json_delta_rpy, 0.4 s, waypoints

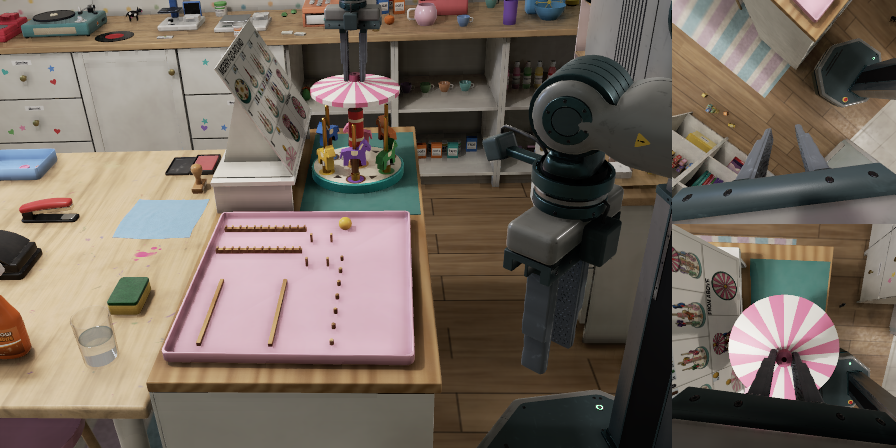R 452 -634 1026, 1 0 -100, -96 27 -1, 28. L 395 474 1095, 0 0 -100, -78 -63 0, 42. Base. Camera 647 1000 1570, -7 -86 -50, -99 11 -5

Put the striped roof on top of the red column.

{"right": {"position": {"x": 0.5, "y": -0.4, "z": -42.1}, "rotation": {"roll": 0.0, "pitch": 0.5, "yaw": 0.1}, "grip": 0.14}, "left": {"position": {"x": 2.6, "y": -3.2, "z": 0.1}, "rotation": {"roll": -0.4, "pitch": -0.2, "yaw": 0.0}}, "base": {"forward": -0.2, "left": 0.4, "turn_left": 0.0}}
